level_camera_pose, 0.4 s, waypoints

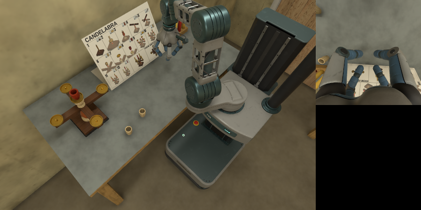R 56 790 792, -1 100 -1, -100 -1 -10, 48, tips 0 -34 157, 33 0 157, 0 33 158, -34 0 157. Base. Camera 938, 1 86 52, 100 -1 0
R514697448499600499400499490048t500500500i500500500m500500500r500500500 B500500500

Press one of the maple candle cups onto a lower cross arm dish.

R531708478500600500400500497048r499500500
